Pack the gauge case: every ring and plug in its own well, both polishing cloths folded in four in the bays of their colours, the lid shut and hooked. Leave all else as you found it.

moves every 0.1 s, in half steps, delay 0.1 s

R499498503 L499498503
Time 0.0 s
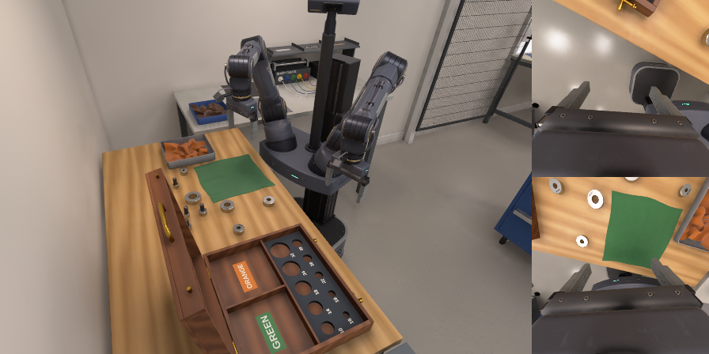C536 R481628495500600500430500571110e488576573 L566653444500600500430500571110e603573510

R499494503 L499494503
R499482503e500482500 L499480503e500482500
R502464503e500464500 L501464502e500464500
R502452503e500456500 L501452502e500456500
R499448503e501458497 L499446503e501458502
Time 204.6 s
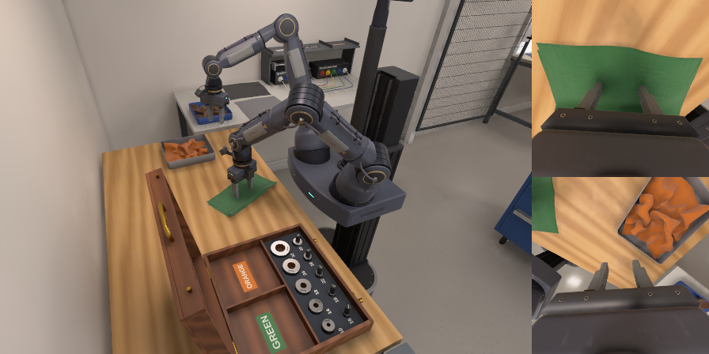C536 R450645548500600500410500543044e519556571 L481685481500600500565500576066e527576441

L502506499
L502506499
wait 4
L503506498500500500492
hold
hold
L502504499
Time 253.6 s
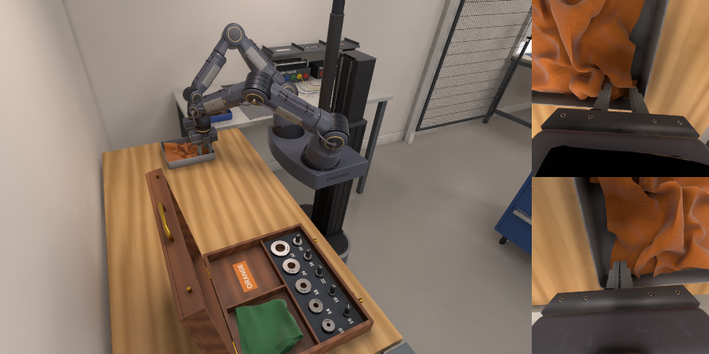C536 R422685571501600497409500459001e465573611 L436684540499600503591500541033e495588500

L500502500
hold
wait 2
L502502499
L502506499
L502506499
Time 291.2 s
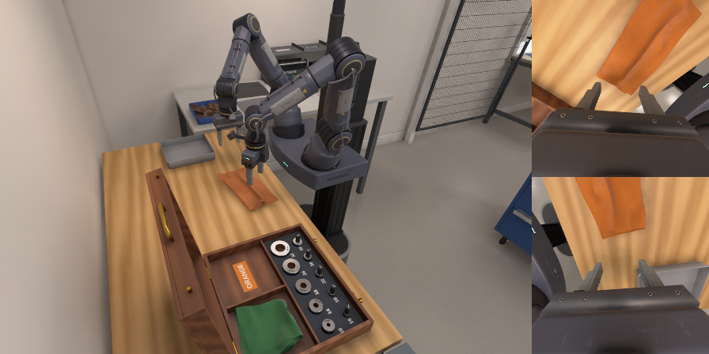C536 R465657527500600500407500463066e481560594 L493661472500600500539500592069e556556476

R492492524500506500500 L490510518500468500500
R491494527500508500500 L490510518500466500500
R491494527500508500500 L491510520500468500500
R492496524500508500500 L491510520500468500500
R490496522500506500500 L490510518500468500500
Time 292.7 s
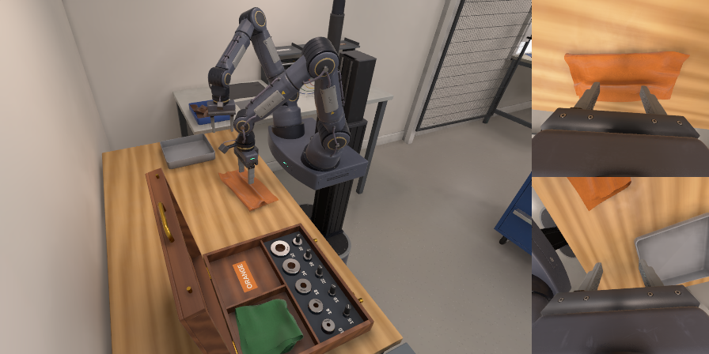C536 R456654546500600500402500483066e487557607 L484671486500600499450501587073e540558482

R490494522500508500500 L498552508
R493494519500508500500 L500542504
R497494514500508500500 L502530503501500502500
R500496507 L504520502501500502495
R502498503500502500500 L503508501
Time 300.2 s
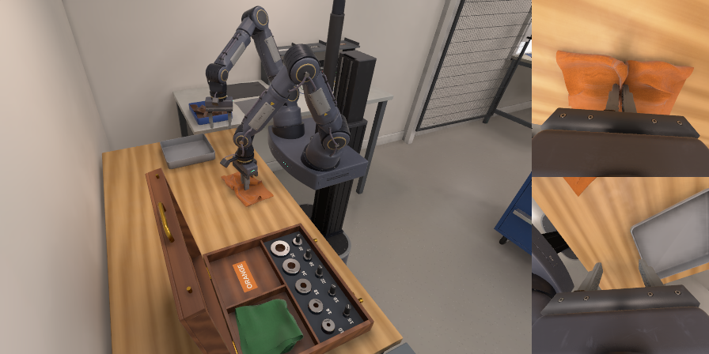C536 R453653552500600500400500492066e489556610 L483686488500600499444501583004e527563483

hold
L501506502
hold
hold
L501504502
hold
hold
hold
hold
hold
hold
hold
L501506502
hold
hold
L501504502
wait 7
L501506502
hold
hold
L501504502
hold
hold
hold
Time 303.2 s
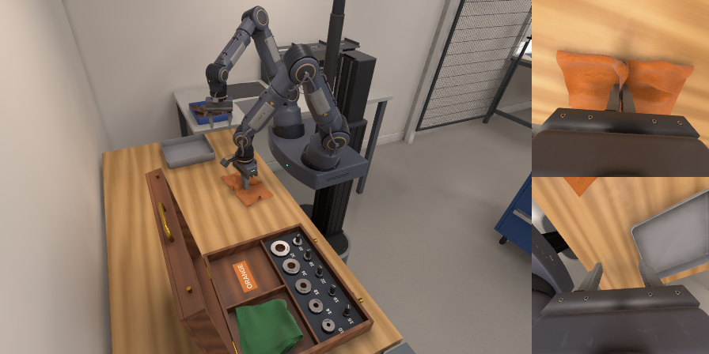C536 R454653552500600500400500492066e489556610 L483686488500600499444501583004e527563483

hold
hold
hold
hold
L501506502
hold
hold
L501504502
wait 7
L501506502
hold
hold
L501504502
hold
hold
L501496502
L502492503
L502484503
L503476501
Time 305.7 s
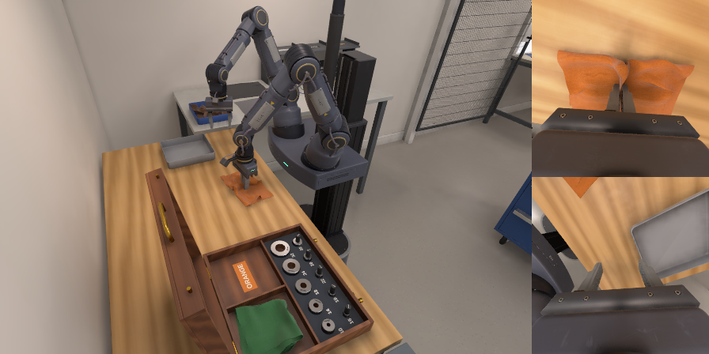C536 R453653552500600500400500492066e489556611 L483685488500600499444501583004e529562483

L503468501
L500466500
L502466499
L503466498
L503464501
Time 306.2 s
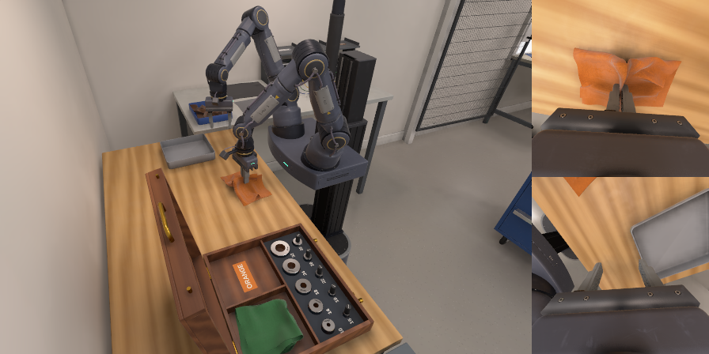C536 R453653552500600500400500492066e489556611 L483676488500600499444501583004e536559483

L502466503
L502466503
L503466501
L502464499
L501466502
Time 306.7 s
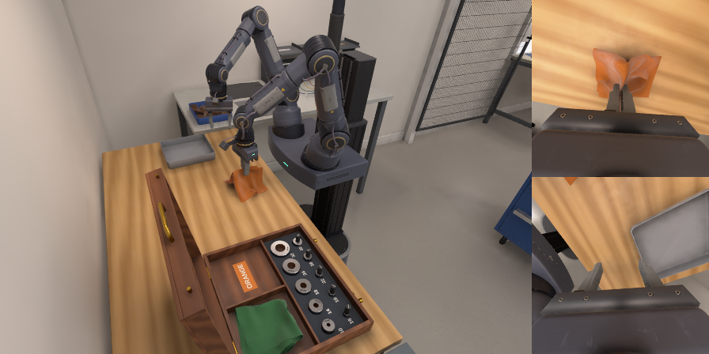C536 R453653552500600500400500492066e489556611 L483667488500600499444501583004e543556484

L500466500501502502500
L501466497
L500464493500502500500
L497466492
L496464493500504500500
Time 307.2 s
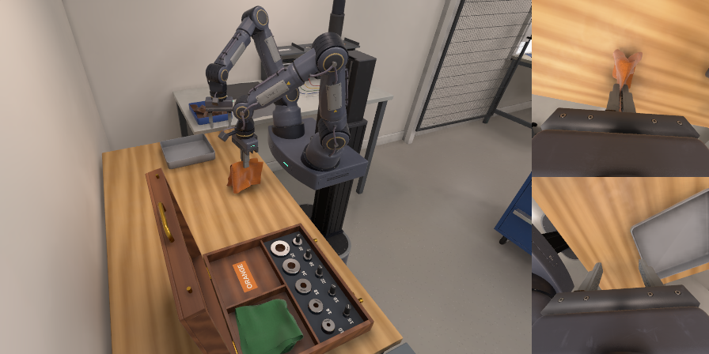C536 R453653552500600500400500492066e489556611 L483657487499600500445500584004e548554483

L496466493500506500500
L494468490500506500500
L493470488500506500500
L494476490500506500500
L496478493500506500500
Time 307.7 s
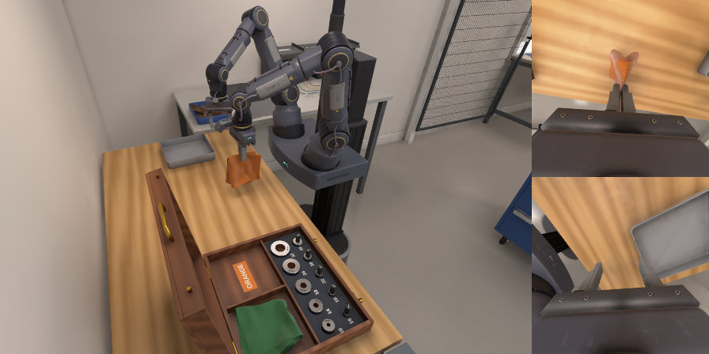C536 R453653552500600500400500492066e489556611 L481649485499600500450500587004e551554483

L497482495
L498488497500502500500
hold
hold
hold
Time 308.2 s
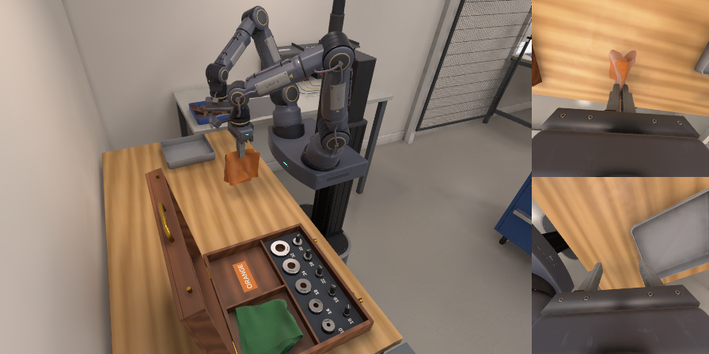C536 R453653552500600500400500492066e489556611 L480646483499600500452500588004e551554483

hold
hold
hold
hold
hold
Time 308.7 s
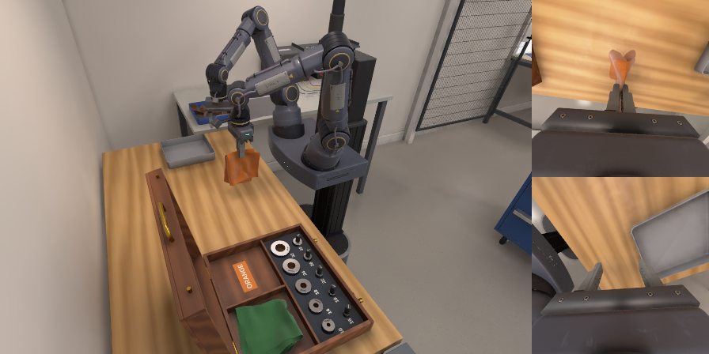C536 R453653552500600500400500492066e489556611 L480646483500600500452500588004e551554483

B500504500
B500514500
B501528500
B501540500
B501549499
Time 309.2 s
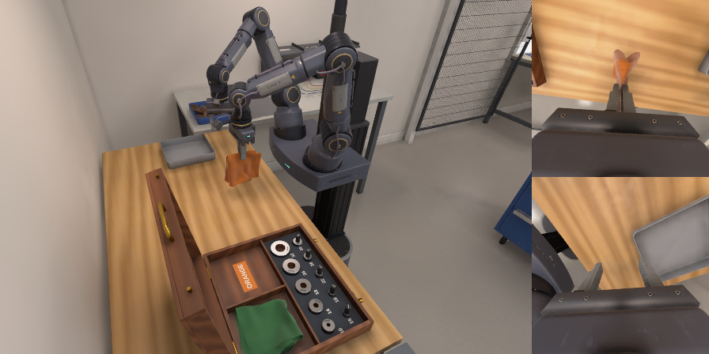C536 R456653547500600500400500492066e492556605 L482646479500600500452500588004e554554477

L503498498 B502556499
B502561499
B501559500
B501557500
B502549500
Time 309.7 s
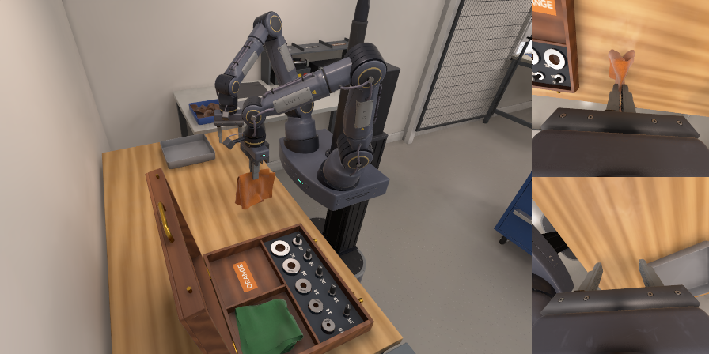C536 R470653515500600500400500492066e506556571 L496646446499600500452500588004e568554444

B502542499
B501530500
B500516500
hold
hold
